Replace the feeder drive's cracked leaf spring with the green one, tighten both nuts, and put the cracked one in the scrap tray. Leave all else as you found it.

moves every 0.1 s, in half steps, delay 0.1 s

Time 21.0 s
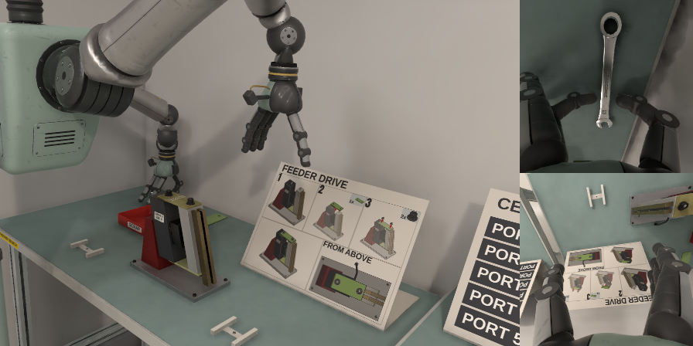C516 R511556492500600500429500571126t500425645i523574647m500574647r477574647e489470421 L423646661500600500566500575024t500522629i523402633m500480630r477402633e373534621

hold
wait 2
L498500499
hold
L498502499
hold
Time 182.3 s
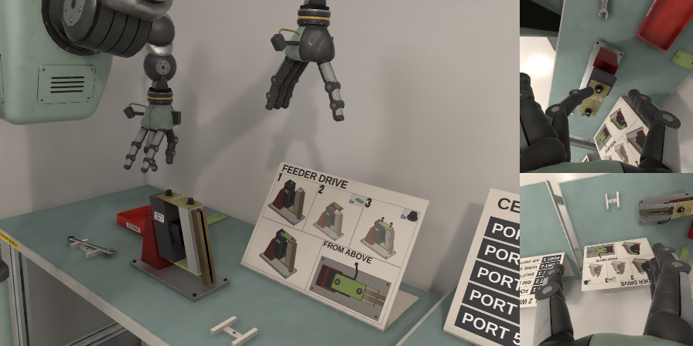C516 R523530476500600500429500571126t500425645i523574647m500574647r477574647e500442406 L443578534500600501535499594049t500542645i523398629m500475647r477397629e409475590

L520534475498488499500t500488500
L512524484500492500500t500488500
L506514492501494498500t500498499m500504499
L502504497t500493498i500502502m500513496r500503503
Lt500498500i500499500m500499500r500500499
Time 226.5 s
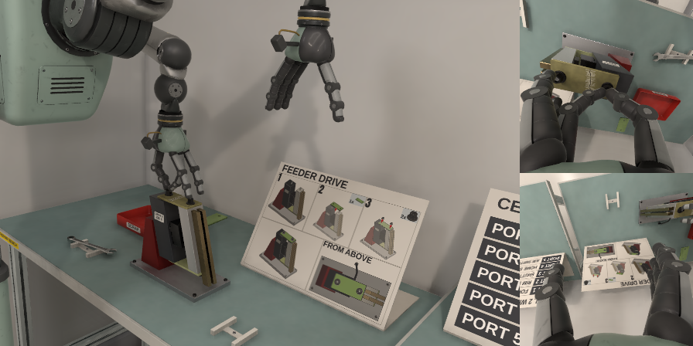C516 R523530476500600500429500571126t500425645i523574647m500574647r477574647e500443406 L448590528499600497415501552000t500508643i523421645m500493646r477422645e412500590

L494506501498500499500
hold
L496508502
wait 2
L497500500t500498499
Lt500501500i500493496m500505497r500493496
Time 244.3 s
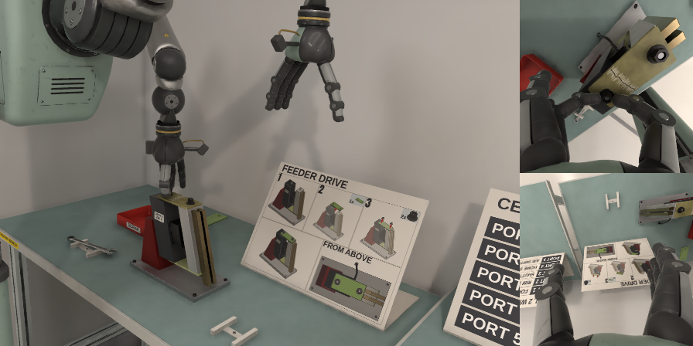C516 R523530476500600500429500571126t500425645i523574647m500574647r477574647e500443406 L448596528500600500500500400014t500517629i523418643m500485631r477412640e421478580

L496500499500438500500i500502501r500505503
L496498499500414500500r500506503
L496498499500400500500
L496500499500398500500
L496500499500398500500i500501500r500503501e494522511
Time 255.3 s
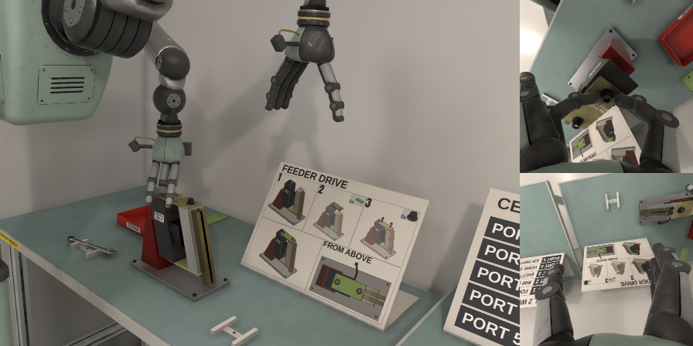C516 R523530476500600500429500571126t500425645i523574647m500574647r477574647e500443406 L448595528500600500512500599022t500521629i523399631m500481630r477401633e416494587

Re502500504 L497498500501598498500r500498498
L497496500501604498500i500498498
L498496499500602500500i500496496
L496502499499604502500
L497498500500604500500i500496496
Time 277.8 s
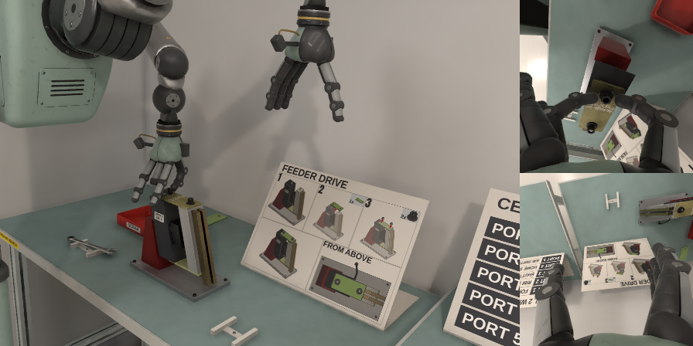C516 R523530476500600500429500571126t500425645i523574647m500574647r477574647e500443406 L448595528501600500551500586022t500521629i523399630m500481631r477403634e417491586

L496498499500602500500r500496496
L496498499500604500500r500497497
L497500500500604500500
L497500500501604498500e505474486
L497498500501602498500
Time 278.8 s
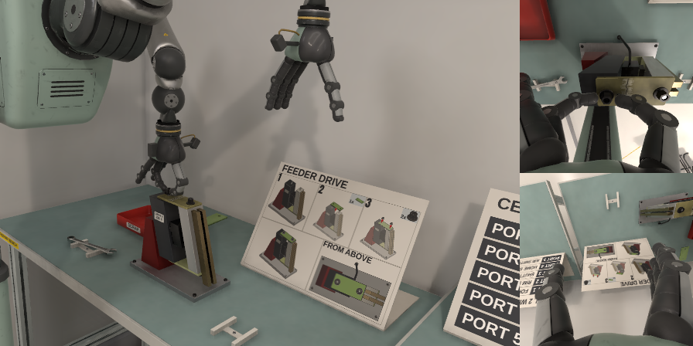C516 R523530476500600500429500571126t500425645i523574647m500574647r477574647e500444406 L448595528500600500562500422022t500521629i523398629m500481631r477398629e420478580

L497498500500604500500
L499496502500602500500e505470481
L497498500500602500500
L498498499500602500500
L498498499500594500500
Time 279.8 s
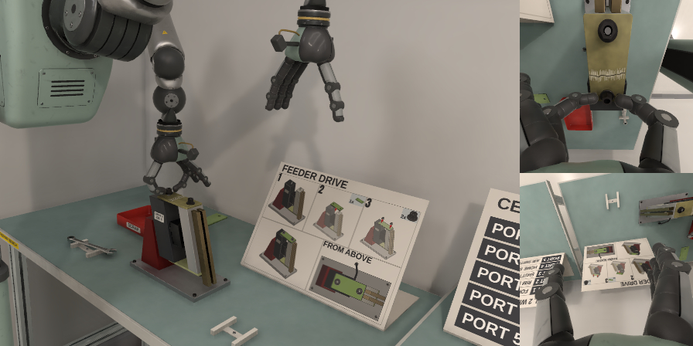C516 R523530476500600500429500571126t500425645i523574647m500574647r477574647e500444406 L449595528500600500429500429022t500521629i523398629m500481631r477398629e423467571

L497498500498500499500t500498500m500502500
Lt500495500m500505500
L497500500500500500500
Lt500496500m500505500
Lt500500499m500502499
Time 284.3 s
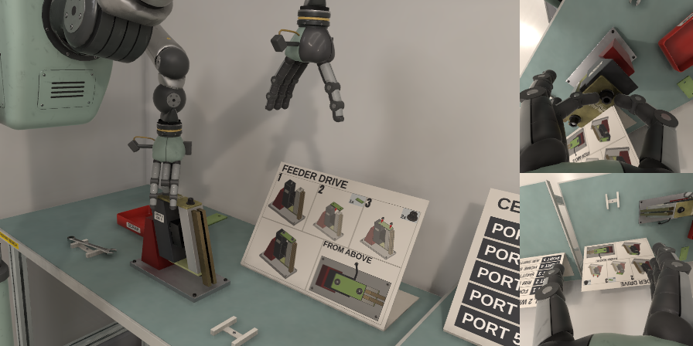C516 R523530476500600500429500571126t500425645i523574647m500574647r477574647e500444406 L448595528500600500500500600020t500520629i523420644m500482631r477420644e416493587

Li500484490r500487491
L497498500501512498500i500488491r500487491
L497498500501536498500
L497498500500562500500i500497498r500493494
L497500500500586500500e504478495
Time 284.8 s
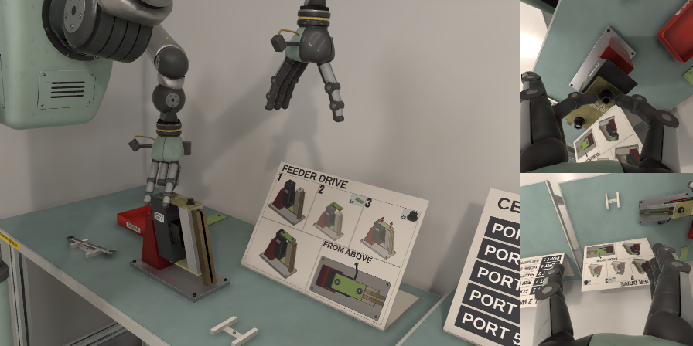C516 R523530476500600500429500571126t500425645i523574647m500574647r477574647e500444406 L448595528500600501519499598023t500521629i523404635m500481631r477399631e416493586

L497498500500598500500r500498498
L496498502500602500500t500499500i500495496r500496496
L497498500500602500500r500496496
L497500500500602500500e507474491
L497498500500602500500r500496496
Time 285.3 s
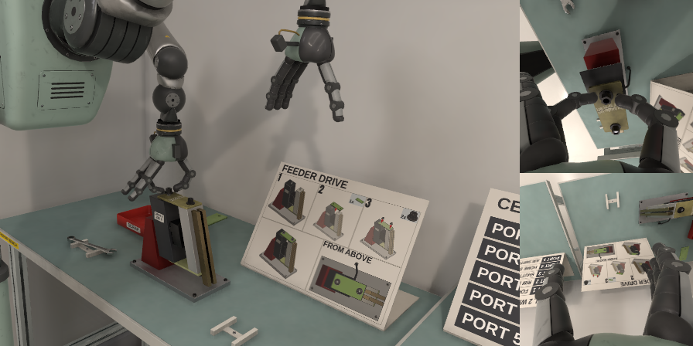C516 R523530476500600500429500571126t500425645i523574647m500574647r477574647e499444406 L448595528500600500590500544022t500521629i523399630m500481631r477401632e418487585

L497498500500604500500i500498498r500496496
L496498499500604500500r500496496
L497498500498602499500
L497498500498602499500e504474488
L496500502500604500500
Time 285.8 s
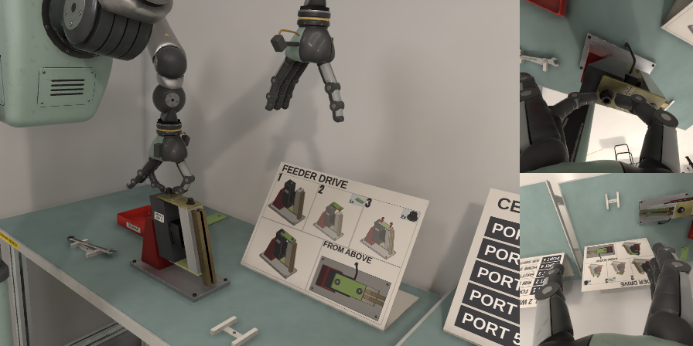C516 R523530476500600500429500571126t500425645i523574647m500574647r477574647e500443406 L448595528500600499588500452022t500520629i523399631m500481631r477401633e419481582

L497500500500606500500r500496496
L497500500500602500500
L498498499500602500500e506474482
L497498500498604499500
L496498499498604499500r500496496
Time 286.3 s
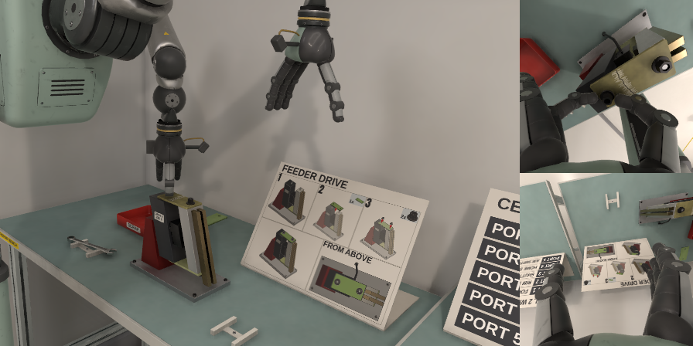C516 R523530476500600500429500571126t500425645i523574647m500574647r477574647e500443406 L448595529500600500509500400022t500520629i523399631m500481631r477402633e421474577

L496498499500604500500e508474476
L497498500501594498500
L498498499500576500500
L497498500500548500500r500496496
hold
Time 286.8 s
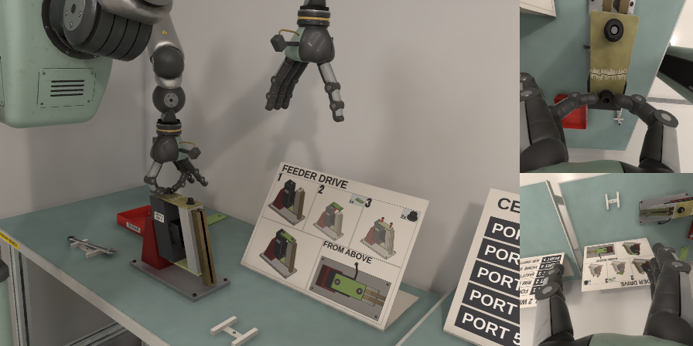C516 R523530476500600500429500571126t500425645i523574647m500574647r477574647e500443406 L448595528500600500433500426022t500520629i523399631m500481631r477402633e423467572

L497498500500504500500
Lr500494494
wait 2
Lr500496496
L497500498
hold
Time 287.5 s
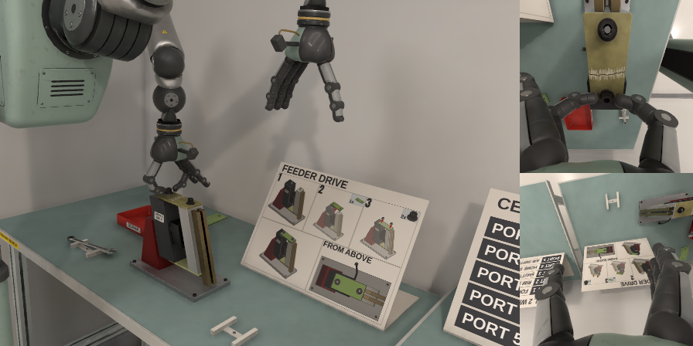C516 R523530476500600500429500571126t500425645i523574647m500574647r477574647e500443406 L448595528499600500429500429022t500520629i523399631m500481631r477401632e423467572

hold
L497498500
Lr500496496
Lt500498500i500498498m500502500
Lt500495500m500506500
hold
Lt500496500i500498498m500506500
Lt500497499m500501499
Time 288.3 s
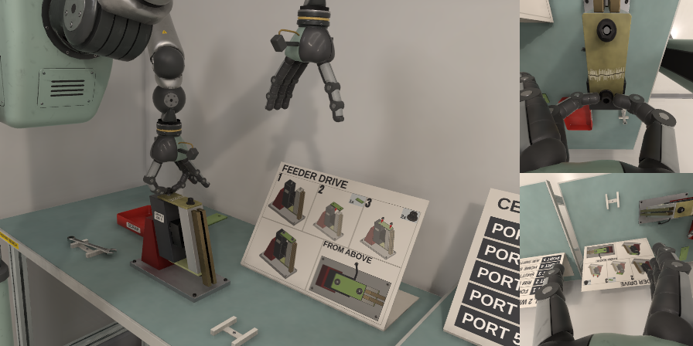C516 R523530476500600500429500571126t500425645i523574647m500574647r477574647e500443406 L448595528500600500429500429015t500517629i523399631m500484631r477402633e423467571

Lt500498498i500499499m500506496r500497497
L497500500500496500500i500501500r500498498
L497500500500476500500t500497498i500502501m500509496r500499499
L497500500498452499500i500502501r500499500
L496498499498426499500t500495497i500501500m500509496r500501500
L496498499500408500500i500499500m500510496r500501500
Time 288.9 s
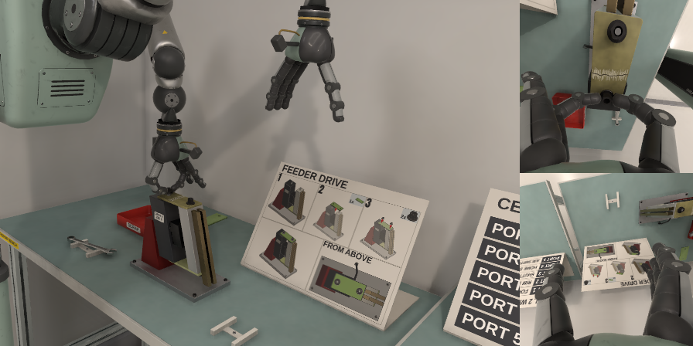C516 R523530476500600500429500571126t500425645i523574647m500574647r477574647e500443406 L448595528500600499444499417014t500517629i523405636m500485631r477404635e422468573

L496498499500400500500i500499499m500511495r500504503e497520513
L496498499500396500500t500494496i500499499m500511494r500507504
L495498496500396500500t500493496i500502502m500512494r500507504
L495498496500396500500t500492495i500506504m500513493r500507504
L497500498500396500500i500507504r500506504
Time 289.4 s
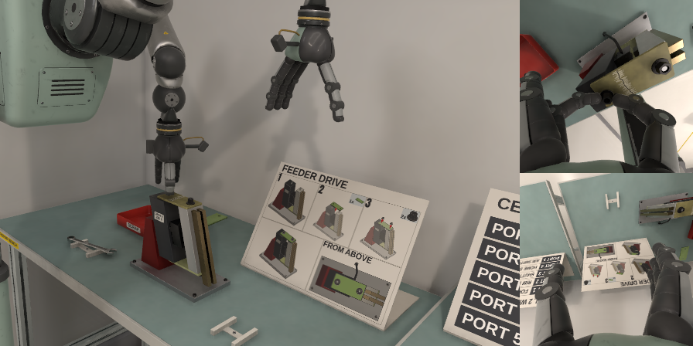C516 R523530476500600500429500571126t500425645i523574647m500574647r477574647e500443406 L448595529500600499532499405014t500517629i523406637m500485631r477411639e421474578

L497500498500396500500r500505503
L497500498500396500500t500493496i500505503m500512494r500506503e497522510
L497500498500396500500i500507504r500507503
L497500498500396500500
L497500498500398500500
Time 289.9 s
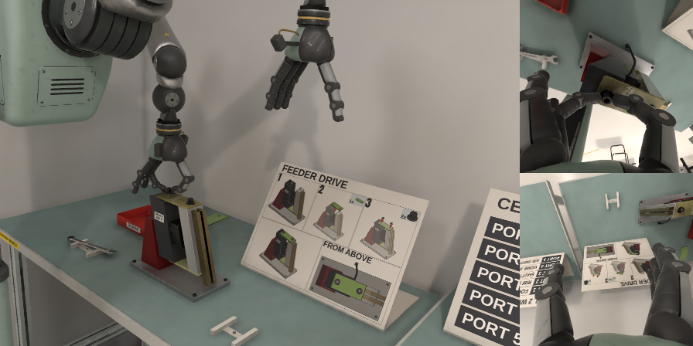C516 R523530476500600500429500571126t500425645i523574647m500574647r477574647e500443406 L448595528500600500596500473014t500517629i523415642m500485631r477419643e419481582

L497498498500396500500r500502501
L498498496500396500500i500502500m500511494e495522509
L498498496500396500500
L498498496500396500500
L500498497498398499500i500501501e495520506
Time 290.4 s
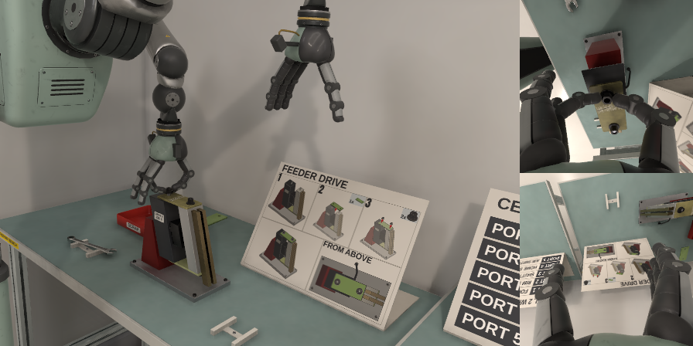C516 R523530476500600500429500571126t500425645i523574647m500574647r477574647e500443406 L448595528500600500576500565014t500517629i523421645m500486631r477422645e418488585

L498498499501400498500
L498498499501416498500m500510495
L498500499500436500500t500494496
L498498499500464500500
hold
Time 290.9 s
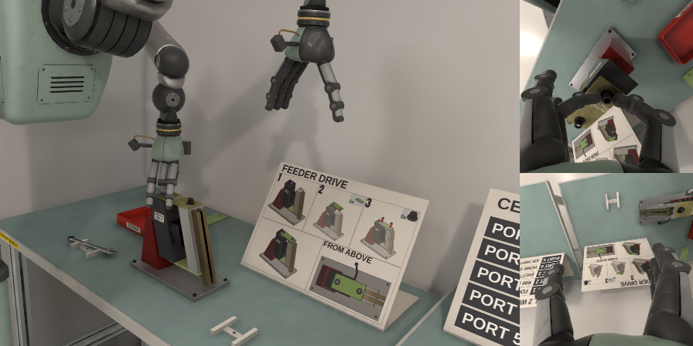C516 R523530476500600500429500571126t500425645i523574647m500574647r477574647e500443406 L448595528500600500505500600014t500517629i523422645m500486631r477422645e417493586

hold
hold
hold
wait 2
L498496499e500492500
Re502500504 Le501484498
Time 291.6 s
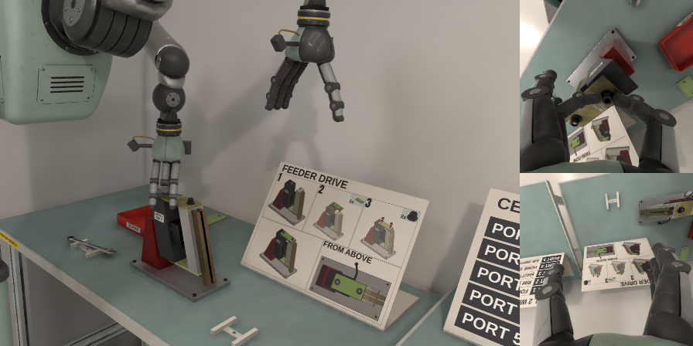C516 R523530476500600500429500571126t500425645i523574647m500574647r477574647e500443406 L448594528500600501500499600014t500518629i523422645m500486631r477422645e417493586

Re505492504
hold
L497500500
L496500499
hold
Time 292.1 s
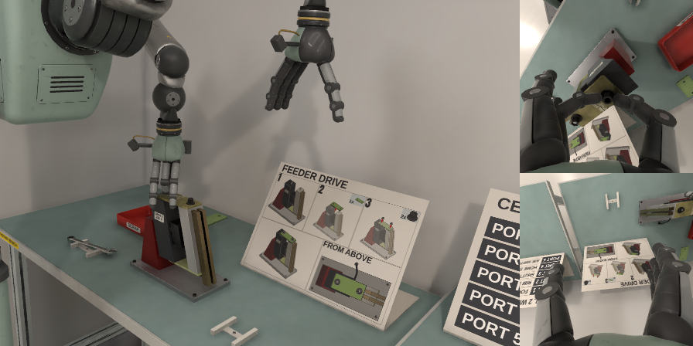C516 R523530476499600500429500571126t500425645i523574647m500574647r477574647e500443406 L448594528500600501500499600014t500518629i523422645m500486631r477422645e417491586

hold
hold
L497496500
L497492500
L496488499
L496484499
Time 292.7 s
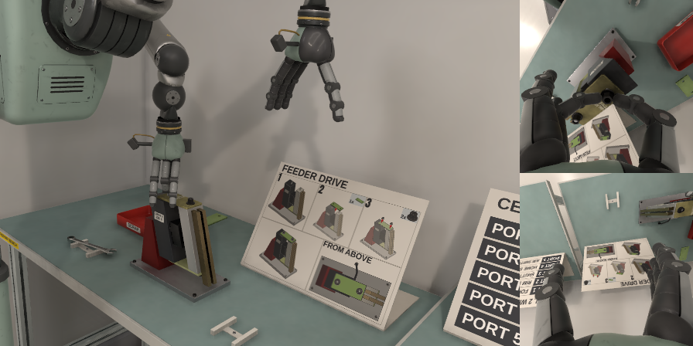C516 R523530476500600500429500571126t500425645i523574647m500574647r477574647e500443406 L448593528500600501500499600014t500518629i523422645m500486631r477422645e417491586

L497480500
L498478503
L498476503e496478502
L497478500e498472499
L497486500
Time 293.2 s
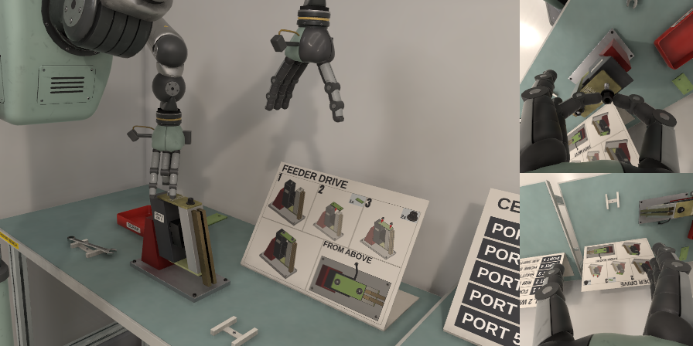C516 R523530476500600500429500571126t500425645i523574647m500574647r477574647e500443406 L448588528500600501500499600014t500518629i523422645m500486631r477422645e416487586

L497494500
hold
hold
L499498504
L503496510498500499500
L510494520497502500500
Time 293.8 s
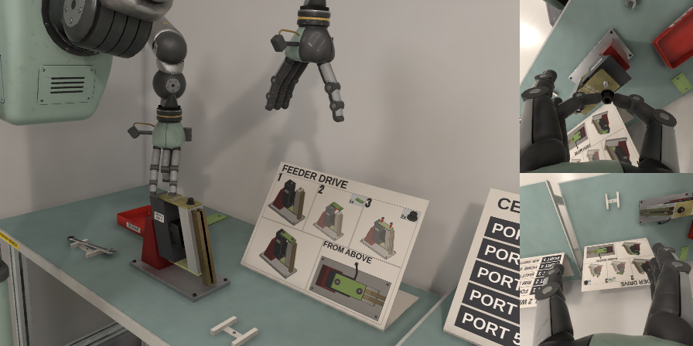C516 R523530476500600500429500571126t500425645i523574647m500574647r477574647e500443406 L449587529500600501500499600014t500518629i523422645m500486631r477422645e416484586

L515492529497502500500
L518494539498504499500
L520494543496504499500
L520496549496504499500
L521498554497506500500e478492516
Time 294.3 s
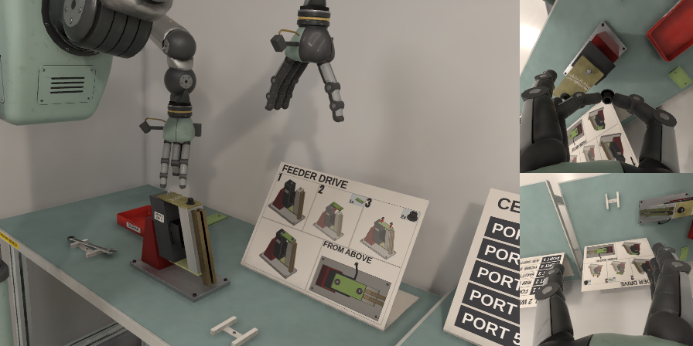C516 R523530476500600500429500571126t500425645i523574647m500574647r477574647e500443406 L454585538500600497503503600014t500518629i523422645m500486631r477422645e411483591

L521504552497506500500
L524506551496504499500
L522512553496504499500
L523518558496504499500
L524524557
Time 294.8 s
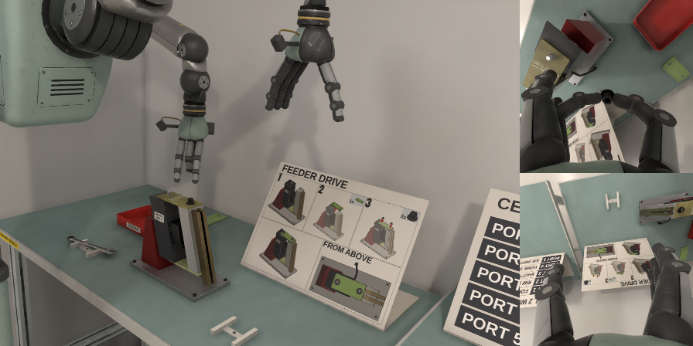C516 R523530476500600500429500571126t500425645i523574647m500574647r477574647e500443406 L460588553500600494508506599014t500518629i523422645m500486631r477422645e406484594

L525528552497504500500e506514499
L520530546496504499500
L517532541496504499500
L510534533497504500500
L509534527498504499500
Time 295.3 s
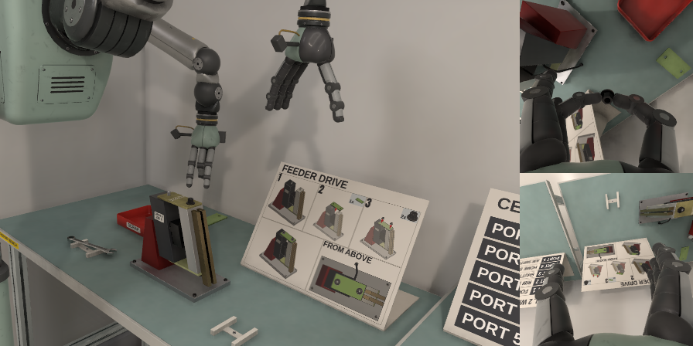C516 R523530476500600500429500571126t500425645i523574647m500574647r477574647e500443406 L467596566499599490511510599014t500518629i523422645m500486631r477422645e405488595

L506540522498504499500
L505544519497502500500
L505550516497502500500
L505556516498502499500
L506558512497504498500
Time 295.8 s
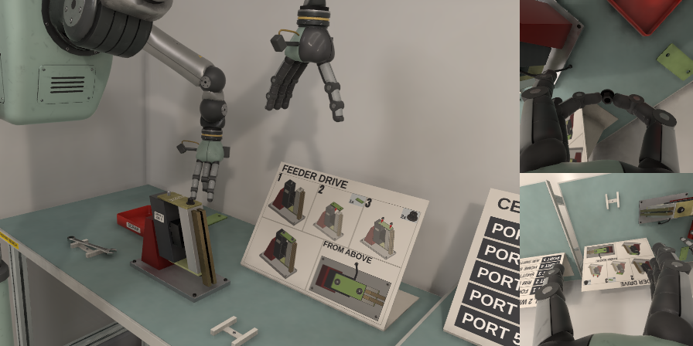C516 R523530476500600500429500571126t500425645i523574647m500574647r477574647e500443406 L469609571498599487514513598014t500518629i523422645m500486631r477422645e408496594

L503558510
L502560507497502500500e520538478
L502558504497502500500
L499558502
L496556499
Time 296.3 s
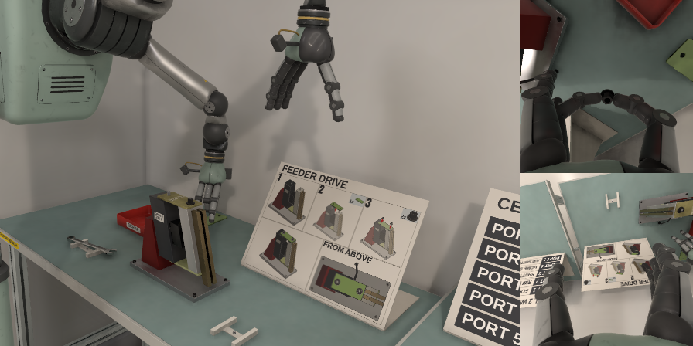C516 R523530476500600500429500571126t500425645i523574647m500574647r477574647e500443406 L471625573497599484517516597014t500518629i523422645m500486631r477422645e412507589

L497558498
L497558498
L496550499
L497536500e503540480
L496522502
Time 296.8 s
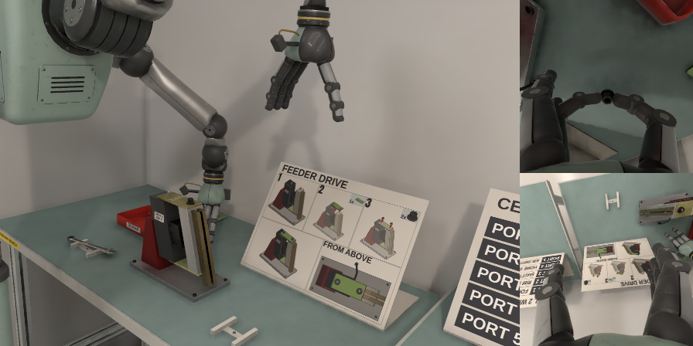C516 R523530476500600500429500571126t500425645i523574647m500574647r477574647e500443406 L470640573497599484517516597014t500518629i523422645m500486631r477422645e415518583

L494514501
hold
hold
hold
hold
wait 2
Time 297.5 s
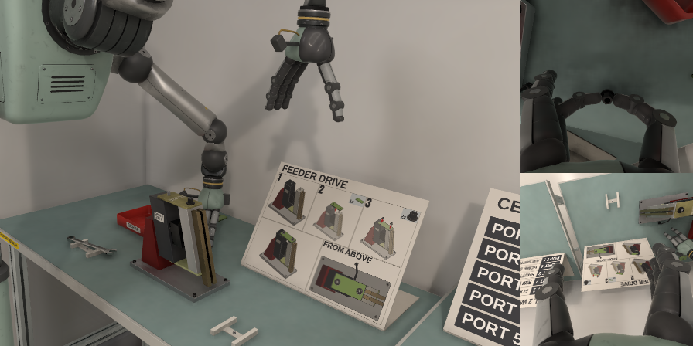C516 R523530476500600500429500571126t500425645i523574647m500574647r477574647e500443406 L470643573498599485517516597014t500518629i523422645m500486631r477422645e414522582

L497500500
L499502502
L497504500500502500500
L497506500
L497506500
L497504500
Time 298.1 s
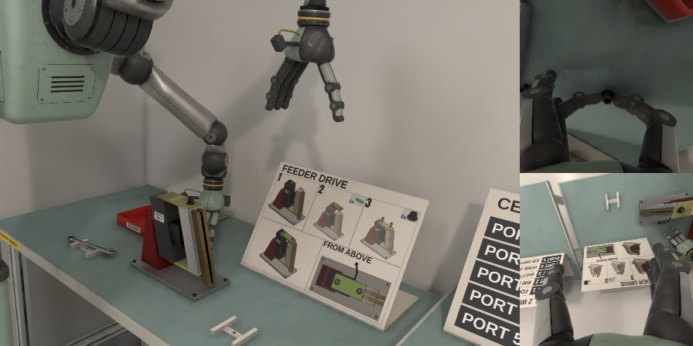C516 R523530476500600500429500571126t500425645i523574647m500574647r477574647e500443406 L470645574497599484517516597014t500518629i523422645m500486631r477422645e415523581

L497504500
L496506499
L496506499
L496506499
L498506499
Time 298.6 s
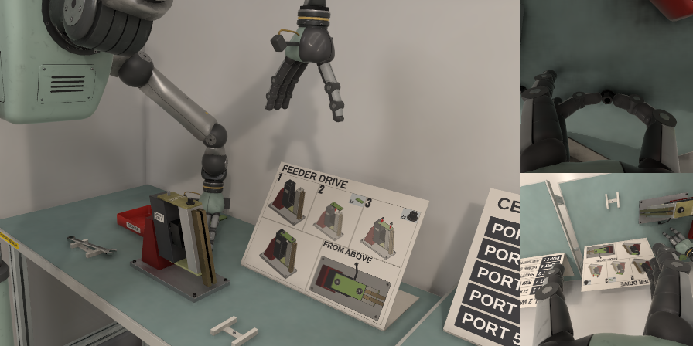C516 R523530476500600500429500571126t500425645i523574647m500574647r477574647e500443406 L470646574498599485517516597014t500518629i523422645m500486631r477422645e415525580

L497504500
L497502500
L498498499
hold
hold
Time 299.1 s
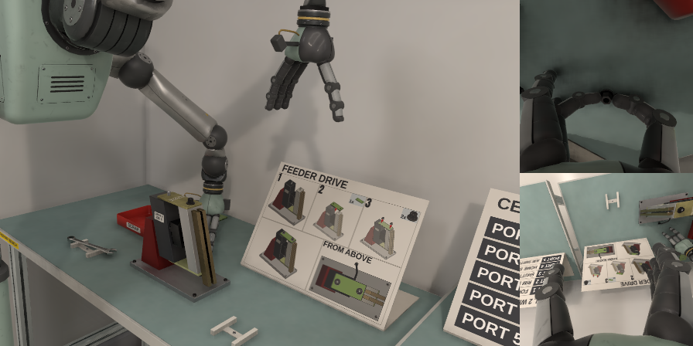C516 R523530476500600500429500571126t500425645i523574647m500574647r477574647e500443406 L470647574497599485517516597014t500517629i523422645m500485632r477422645e415526579

hold
L496496499
hold
Lt500496498m500506497
Lt500500499m500501500
L497498500t500501500m500499500
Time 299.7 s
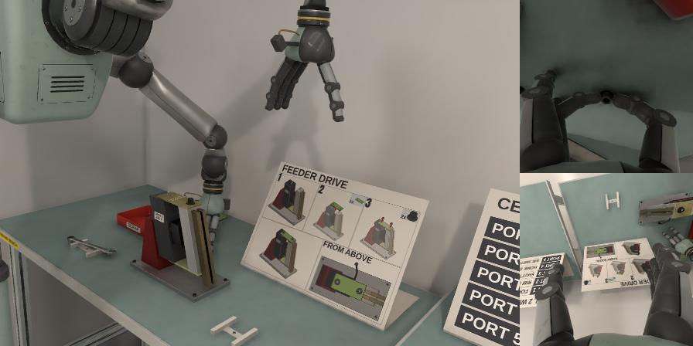C516 R523530476500600500429500571126t500425645i523574647m500574647r477574647e500443406 L470647573498599485517516597014t500517629i523422645m500485632r477422645e415525579

hold
L497498500t500502500m500498500
Lt500502500i500498499m500498500r500498499
Lt500505500i500494497m500494499r500494497
Lt500506500i500486492m500493499r500485492
